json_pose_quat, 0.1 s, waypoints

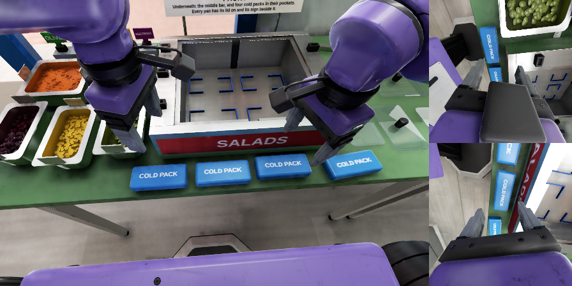R 308 -189 918, 0 0 -100, 94 34 0, 73. L 344 105 944, 1 0 -100, 96 -29 1, 71. Base. Head -4 58. Camera 119 -5 1236, 53 -4 -85, -7 -100 0
{"right": {"position": [0.308, -0.189, 0.918], "rotation": [0.001, -0.575, -0.818, 0.002], "gripper": 0.073}, "left": {"position": [0.344, 0.105, 0.944], "rotation": [0.002, 0.803, 0.597, 0.003], "gripper": 0.071}, "base": [0.000, 0.000, 0.000], "head": [-0.071, 1.012]}

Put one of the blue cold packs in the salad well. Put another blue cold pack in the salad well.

{"right": {"position": [0.308, -0.189, 0.888], "rotation": [-0.001, -0.674, -0.738, 0.001], "gripper": 0.065}, "left": {"position": [0.314, 0.108, 0.894], "rotation": [-0.002, 0.729, 0.684, -0.001], "gripper": 0.066}, "head": [-0.073, 0.994]}
